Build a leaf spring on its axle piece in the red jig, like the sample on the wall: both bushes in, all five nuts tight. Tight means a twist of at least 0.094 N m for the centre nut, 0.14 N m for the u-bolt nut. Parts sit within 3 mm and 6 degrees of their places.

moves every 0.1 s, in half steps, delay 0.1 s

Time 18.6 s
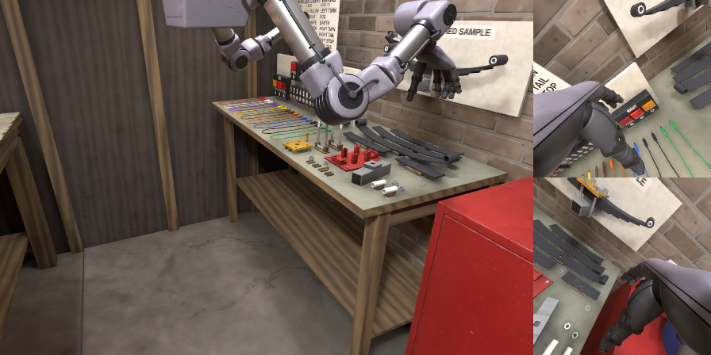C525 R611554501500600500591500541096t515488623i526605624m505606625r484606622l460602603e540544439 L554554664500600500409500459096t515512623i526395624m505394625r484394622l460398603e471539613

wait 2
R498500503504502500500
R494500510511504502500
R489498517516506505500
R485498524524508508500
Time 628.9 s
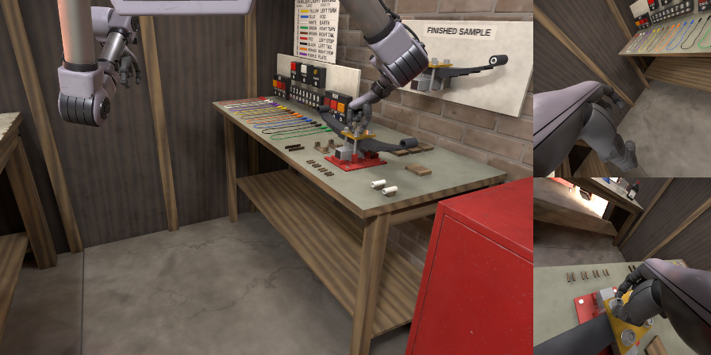C525 R579593550500600497415501553004t515533624i522559625m505545563r488543556l472540551e579528468 L389555554500600500500500400038t515490615i524418617m505457574r489460566l473462559e394551463

R503500499503608499500t503510497i499490496
R501500498503604499500i499490497
R499500497503602499500t502511497
R499500497503606499500t502512496i499488496
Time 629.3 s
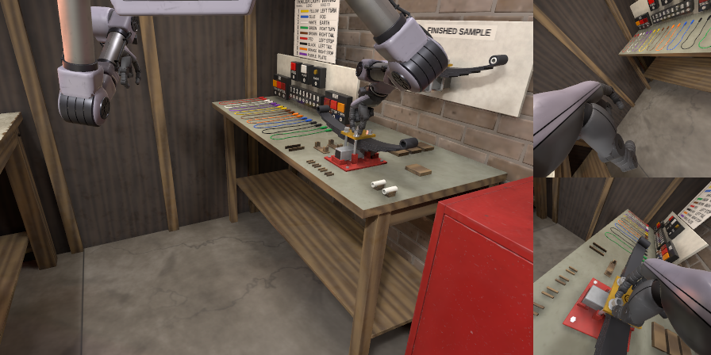C525 R579593550498600498475501597005t516533624i522559625m505545563r488543556l472541551e581527450 L389555554500600500500500400038t515490615i524418617m505457574r489460566l473462559e394551463

R499500497503608499500t502511497i499489496
R498502499501616498500t502510497i499490496
R497502498499624497500t503509498i499491497
R497502498499628497500t503508498i499492498
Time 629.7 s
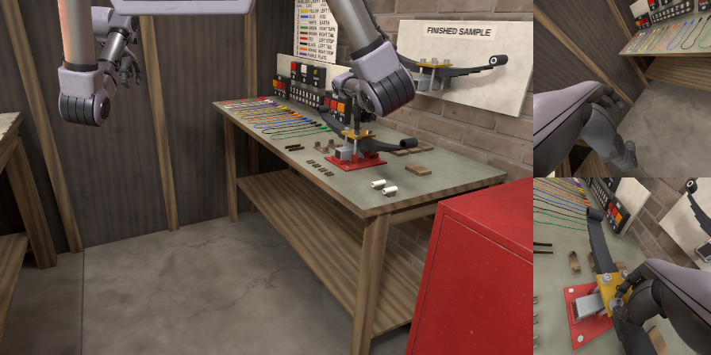C525 R579593549497600501551501586005t515533624i522559625m505545563r488543556l472541551e565539445 L389555554500600500500500400038t515490615i524418617m505457574r489460566l473462559e394551463

R497502498499628497500t503509497i499491497
R497502498499626497500i499492497
R494502498497624498500t502507498i499494498
R497500498497584498500t501503500i500498500
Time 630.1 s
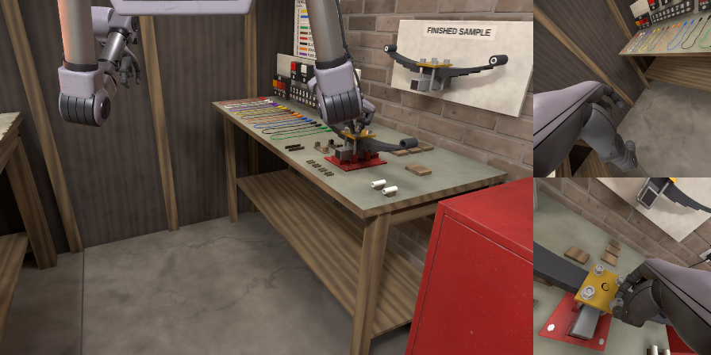C525 R578593549499600503600501504005t515533624i522560626m505545563r488543556l472541551e540550465 L389555554500600500500500400038t515490615i524418617m505457574r489460566l473462559e394551463

R498500499497532498500t500499500i500500501
R500502496497464498500t500499500i500501500
R503502499498410499500t500499500
R506502499500380500500t500499500i500500499
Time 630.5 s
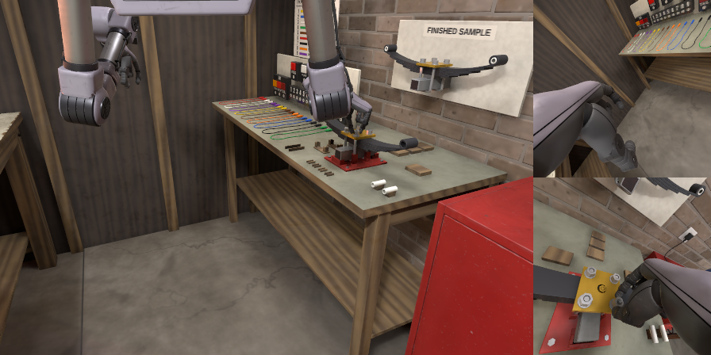C525 R578594549499600502598500519007t515531624i522562626m505545563r488543556l472540551e541550462 L389555555500600500500500400038t515490615i524418617m505457574r489460566l473462559e394551463

R504500500500376500500t500497500i500502499
R502498504502374501500t500495500i500505499m500499503r500499502l500499502
R501500503502374501500t500495500m500499506r500498506l500499504
R502498504502380501500t500498500i500503500r500497507l500499504
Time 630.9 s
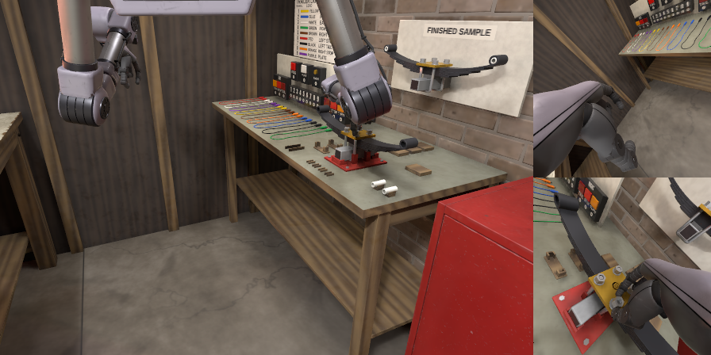C525 R579594549499600500556501583012t515528624i522565625m505545564r488542557l472540552e555545448 L389555554500600500500500400038t515490615i524418617m505457574r489460566l473462559e394551463

R502500504502388501500i500500501m500500506r500498506l500499505
R502498504501390503500i500499500m500500505r500499504l500499504
R501498503501396503500t500501500i500499500m500499505r500500503l500499504
R500498504501398503500l500499502
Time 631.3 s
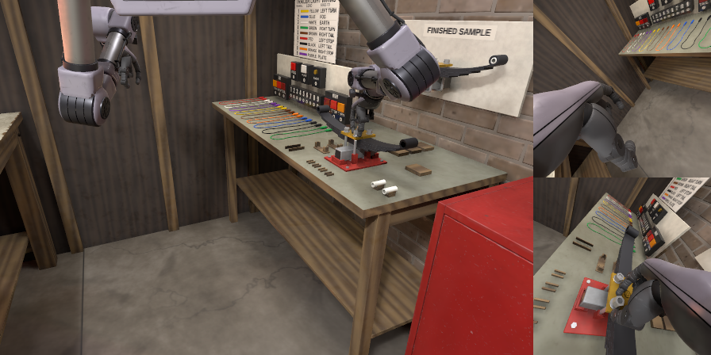C525 R579594549499600499472501596013t515527624i522566625m505544573r489540565l473538558e579529448 L389555554500600500500500400038t515490615i524418617m505457574r489460566l473462559e394551463

R498498503501394503500
R497496505501392503500t500501500i500499500l500499501
R498496503501384503500t500504500i500496500
R496498502499382502500t500505500i500495500
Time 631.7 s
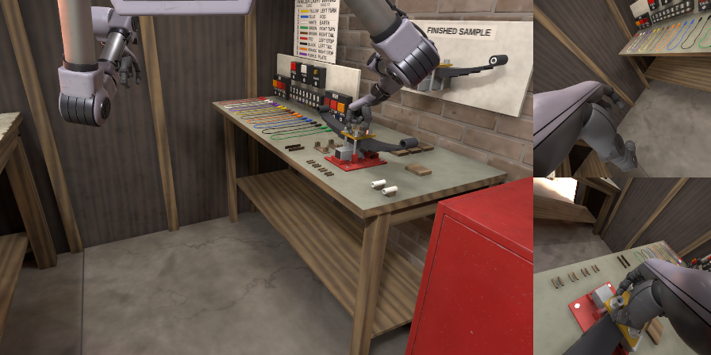C525 R579594550500600499419501559012t515527624i522565626m505543574r489540566l473538559e582527460 L389555554500600500500500400038t515490615i524418617m505457574r489460566l473462559e394551463

R494496501498410503500t500505500i500495500
R494496501496456502500t500501500i500499500
Rt500505498i499495498m500500499l500500499
R501500498498502499500t501510497i499490496m500500497r500500497l500500498
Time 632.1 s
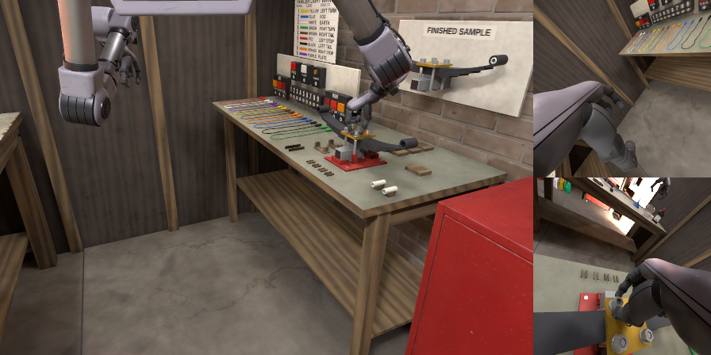C525 R578594550500600498401500511006t515531624i522561625m505543574r489540566l473537560e574530479 L389555554500600500500500400038t515490615i524418617m505457574r489460566l473462559e394551463

R502500501500542500500l500500497
R504502500500590500500m500500497r500500497
R504500498500612500500t501510497m500500497r500500497l500500497
R504500498500612500500t502511497i499490497m500500497
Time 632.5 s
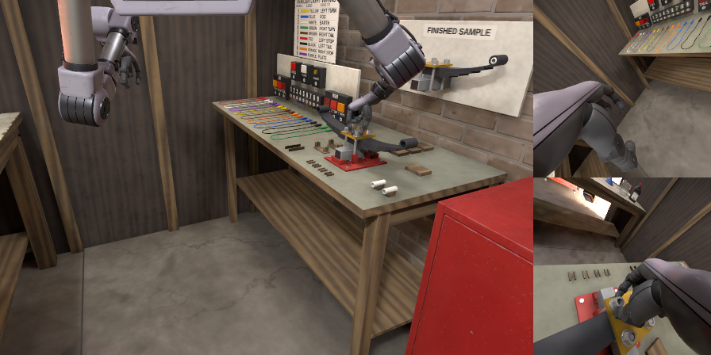C525 R579594550499600497413501550004t514533624i522559625m505543571r489540563l473537557e578529470 L389555554500600500500500400038t515490615i524418617m505457574r489460566l473462559e394551463

R502500497503610499500t503512496i499489496m500500497r500500497l500500498
R501498498504604500500i499488496m500500497r500501497l500500498
R499498497504600500500m500500497l500501498
R498500499503606499500m500500497r500501497l500501498
